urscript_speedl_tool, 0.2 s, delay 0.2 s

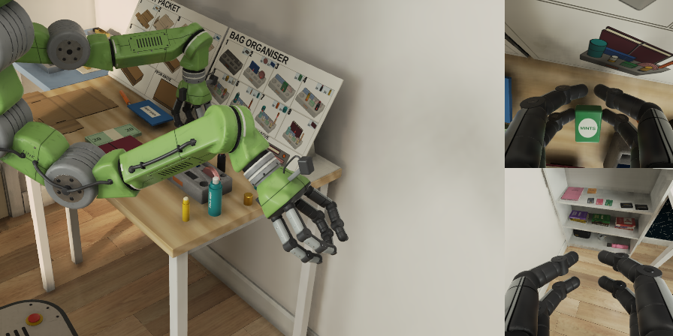R 161 651 812, 69 57 -45, -55 0 -84, 23, tips 18 -20 146, 18 19 147, -18 20 146, -18 -20 146. L -111 839 1518, 0 100 0, 78 0 -63, 6, tips 18 13 143, 18 -9 142, -18 -24 146, -18 23 146. Base. Camera 878, 3 53 85, 100 -6 0

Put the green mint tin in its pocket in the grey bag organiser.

speedl(in_tool([0.000, 0.000, 0.000, 0.00, 0.00, 0.00]), a=5) # right
rq_move(209) # right
set_thumb([0.000, 0.000, 0.000]) # right
set_index([0.000, 0.000, 0.000]) # right
set_middle([0.000, 0.000, 0.000]) # right
set_ring([0.000, 0.000, 0.000]) # right
speedl(in_tool([0.000, 0.000, 0.000, 0.00, 0.00, 0.00]), a=5) # left
rq_move(244) # left
set_thumb([0.000, 0.000, 0.000]) # left
set_index([0.000, 0.000, 0.000]) # left
set_middle([0.000, 0.000, 0.000]) # left
set_ring([0.000, 0.000, 0.000]) # left
set_base([0.000, 0.000, 0.00])
